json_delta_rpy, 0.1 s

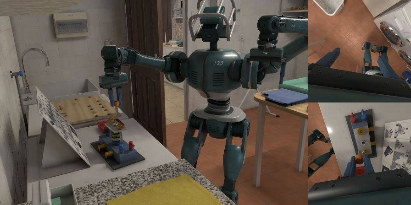R 581 -225 1071, -1 0 -100, 89 -45 -1, 22. L 319 313 1157, 0 0 -100, 0 -100 0, 110. Base. Camera 1408 499 1411, -80 -52 -30, -53 85 -5

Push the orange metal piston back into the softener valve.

{"right": {"position": {"x": 7.7, "y": 3.4, "z": -4.2}, "grip": 0.12}}
